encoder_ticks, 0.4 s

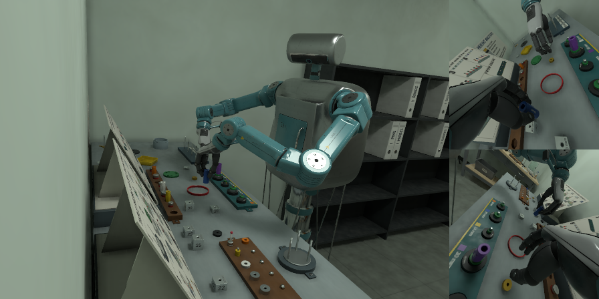R joints 51 57 -59 111 82 -57 -24, 420 -189 107, 0 0 -100, 38 93 0, 43, tips 15 18 124, 24 76 125, 6 77 125. L joints 53 24 -50 96 58 -73 -8, 493 47 132, 0 0 -100, -50 87 0, 14, tips 15 -33 124, 24 -63 125, 6 -61 125. Torso joints 401. Base. Camera 879 1018 514, -40 -88 -26, -91 39 10
2628,2699,1371,3315,2980,1401,1774,43,15,18,124,24,76,125,6,77,125,2651,2319,1474,3140,2705,1215,1960,14,15,-33,124,24,-63,125,6,-61,125,401,0,0,2048

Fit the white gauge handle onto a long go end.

2706,2551,1351,3135,2847,1395,1957,44,15,17,124,24,76,125,6,77,125,2597,2317,1423,3317,2687,1177,2004,0,16,-49,119,23,-55,123,6,-54,122,401,0,0,2048
